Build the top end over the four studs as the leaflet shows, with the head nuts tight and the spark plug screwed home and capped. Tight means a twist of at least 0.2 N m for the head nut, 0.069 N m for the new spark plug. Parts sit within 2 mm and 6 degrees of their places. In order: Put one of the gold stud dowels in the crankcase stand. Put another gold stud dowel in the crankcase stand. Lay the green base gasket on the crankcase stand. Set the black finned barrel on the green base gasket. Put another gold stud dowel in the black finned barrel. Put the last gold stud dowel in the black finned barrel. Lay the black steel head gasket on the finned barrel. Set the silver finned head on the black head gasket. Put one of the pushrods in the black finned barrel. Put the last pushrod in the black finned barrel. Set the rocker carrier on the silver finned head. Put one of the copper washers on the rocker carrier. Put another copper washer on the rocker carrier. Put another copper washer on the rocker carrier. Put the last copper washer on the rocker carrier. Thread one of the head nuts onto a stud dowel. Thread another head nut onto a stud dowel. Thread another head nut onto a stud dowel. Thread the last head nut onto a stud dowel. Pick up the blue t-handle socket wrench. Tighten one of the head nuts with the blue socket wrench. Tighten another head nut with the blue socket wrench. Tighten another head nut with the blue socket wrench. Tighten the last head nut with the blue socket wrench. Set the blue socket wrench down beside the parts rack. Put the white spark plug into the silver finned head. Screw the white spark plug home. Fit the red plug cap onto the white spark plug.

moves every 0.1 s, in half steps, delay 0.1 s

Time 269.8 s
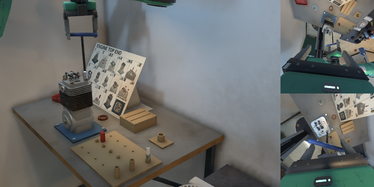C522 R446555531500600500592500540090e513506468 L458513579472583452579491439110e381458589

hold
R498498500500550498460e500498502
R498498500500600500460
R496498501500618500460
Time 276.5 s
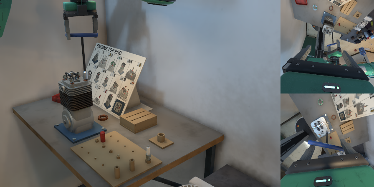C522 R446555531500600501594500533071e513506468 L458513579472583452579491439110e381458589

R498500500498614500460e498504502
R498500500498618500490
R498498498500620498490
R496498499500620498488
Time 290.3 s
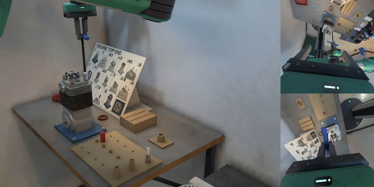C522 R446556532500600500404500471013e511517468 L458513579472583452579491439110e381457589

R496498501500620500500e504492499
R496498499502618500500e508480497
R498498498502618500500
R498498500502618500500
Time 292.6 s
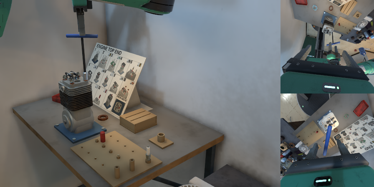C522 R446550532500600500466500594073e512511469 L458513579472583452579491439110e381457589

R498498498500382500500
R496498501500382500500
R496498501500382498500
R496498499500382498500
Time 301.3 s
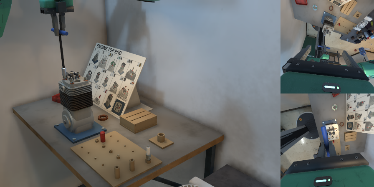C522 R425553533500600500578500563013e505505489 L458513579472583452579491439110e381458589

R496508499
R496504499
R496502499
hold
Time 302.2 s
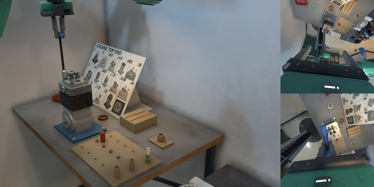C522 R424555533500600500594500534013e505508489 L458513579472583452579491439110e381458589

R496500499500610500500
R496500499500610500500
R498500498500610500500
R498500498500610500500e499510496
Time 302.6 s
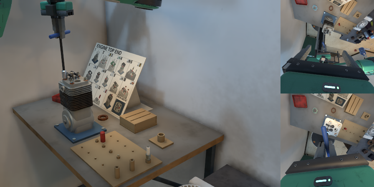C522 R424555534500600500589500454013e504511489 L458513579472583452579491439110e381458589

R498500498498610500500
R498500500498610500500
R498500498498610500500
R498500498500610500500e498508498
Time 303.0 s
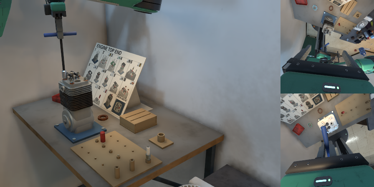C522 R425555534500600500526500403013e504514488 L458513579472583452579491439110e381458589

R498500498500608500500e504482499
R498500498498608500500
R498500498498610500500e500504498
R498500498498610498500
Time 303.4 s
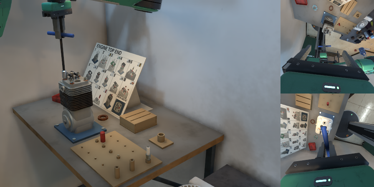C522 R425555534500600500447500415013e504513488 L458513579472583452579491439110e381458589

R497500496498610500500
R497500496498610500500e502494498
R495500497498610500500e504478501
R496502499498610500500
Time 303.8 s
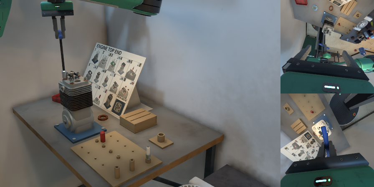C522 R425555533499600500402499482013e504514488 L458513579472583452579491439110e381458589

R496500499498610498500
R498500498498610500500
R498500498498608500500
R495500497500608500500e500494500
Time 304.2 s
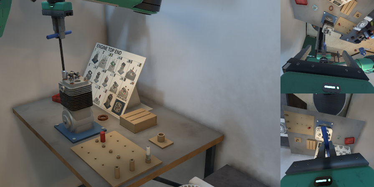C522 R425555533500600500420500560013e504515488 L458513579472583452579491439110e381458589

R495500497500610500500e506476499
R496502499498602500514
R496502499498564500509
hold
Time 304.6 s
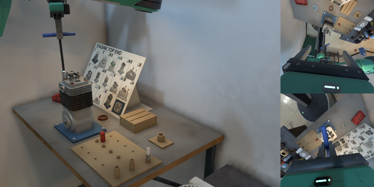C522 R425555533499600500487500599022e504513488 L458513578472583452579491439110e381457589

R498498500500504500500
hold
hold
hold
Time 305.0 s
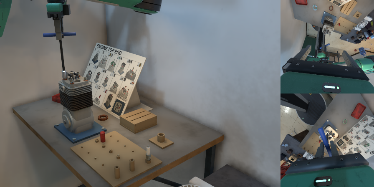C522 R425556533499600500498500600022e504514488 L458513579472583452579491439110e381458589

R496472499500450500540
R496448499500400500540
R496460501502382500540e503460508
R496486499502382500540
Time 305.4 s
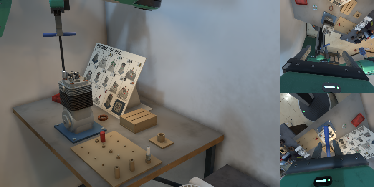C522 R425550533499600500462500593049e504510489 L458513579472583452579491439110e381457589

R498496498500382500524
R500498500500380500500
R500500500500380500500
R498500498500382498500
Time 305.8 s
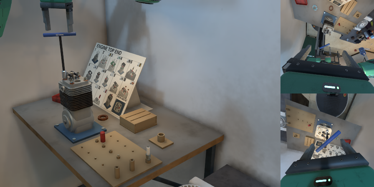C522 R425548533499600500404499529091e505506489 L458513579472583452579491439110e381458589

R496498499500382498500
R496496501500382500500
R498498500500382500500
R498498498500382500500e504488497
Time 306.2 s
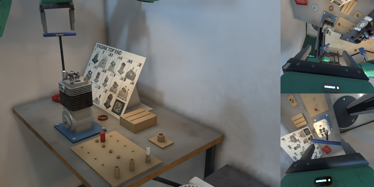C522 R425548534500600499417499444091e505505490 L458513579472583452579491439110e381458589

R498498498500380500500
R498498498502380500500
R498500498500382500500
R496500499500382500500
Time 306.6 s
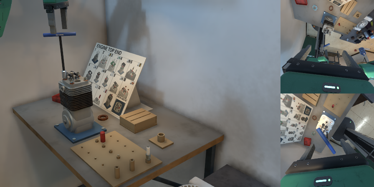C522 R425548534500600500493500400091e505503490 L458513579472583452579491439110e381458589

R496498501500382500500
R496498499500382500500
R496498499500382500500
R496498499500380502500e503494495
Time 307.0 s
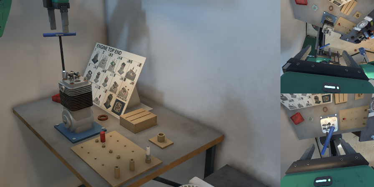C522 R425548533500600499573499431091e505502490 L458513579472583452579491439110e381458589

R498498498500380502500
R498498498502382500500
R498498498502382500500
R498502500500390500500
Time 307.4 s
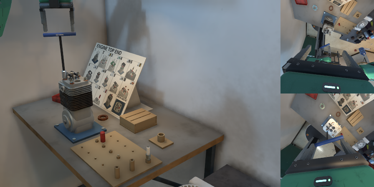C522 R425548533500600500599500514091e505501490 L458513579472583452579491439110e381457589

R498520500500432500500
R496538501500476500500
R498530498500496500500
R498510498
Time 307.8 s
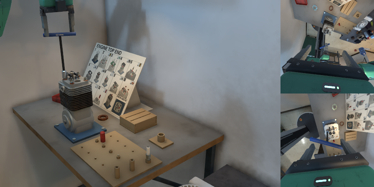C522 R425553533500600500578500562091e505503489 L458513579472583452579491439110e381457589

hold
hold
R496498501500550500460
R498500500500600500460e500504498
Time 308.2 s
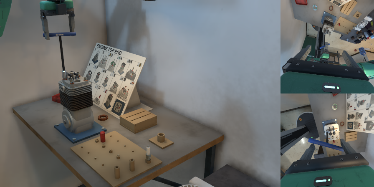C522 R425554533500600500578500562091e505504489 L458513579472583452579491439110e381457589

R498500500500618500460
R496498499500618500460
R496498499500618498460
R498500498500618498500
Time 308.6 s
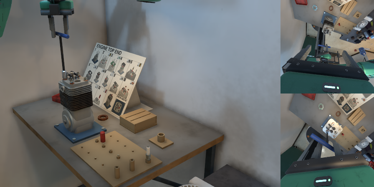C522 R425554534499600500599501487027e505506489 L458513579472583452579491439110e381458589

R498500500500620500500
R498500500500620500500
R498500498500618500500
R496502499500618500500
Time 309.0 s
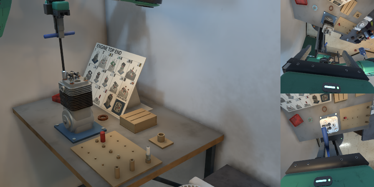C522 R425554534500600500551500414013e505509489 L458513579472583452579491439110e381458589

R496502499500618500500
R496502499498618500500
R498502498498620500500e499512496
R498502498498620500500
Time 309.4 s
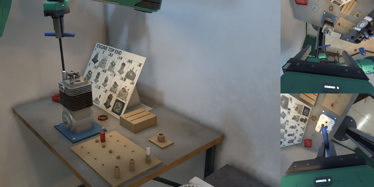C522 R425554534500600500466500406013e504513488 L458513579472583452579491439110e381458589

R496502499498618500500e500500500
R496502499498618498500e503482504
R498502498498618498500
R498502498498618500500
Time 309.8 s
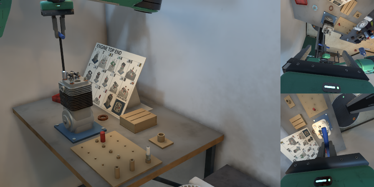C522 R425554534499600500405500468013e504512488 L458513579472583452579491439110e381458589

R498502498498620500500
R498502498498620500500e498512498
R496502499500618500500e502486502
R496502499500618500500e502482502
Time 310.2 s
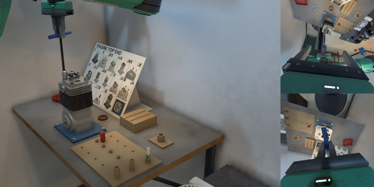C522 R425554533499600500416499554013e504514488 L458513579472583452579491439110e381458589

R498502498498618500500
R498502498498610500515
R498502498498570500509
hold
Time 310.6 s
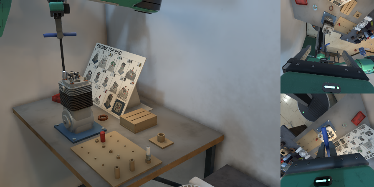C522 R425555533500600500486500599027e504514488 L458513579472583452579491439110e381458589

hold
hold
hold
hold
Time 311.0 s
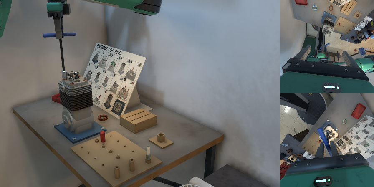C522 R425555533499600500497500600022e504514488 L458513579472583452579491439110e381458589

R498476500502452500540e506474501
R498456500502402500540
R498466498500382500540
R496486499500382500540
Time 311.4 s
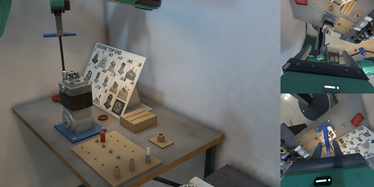C522 R425550533499600500462499593049e505510489 L458513579472583452579491439110e381457589

R496496501500382500524
R498498498500380500500
R498500498500380500500
R496498499500382500500
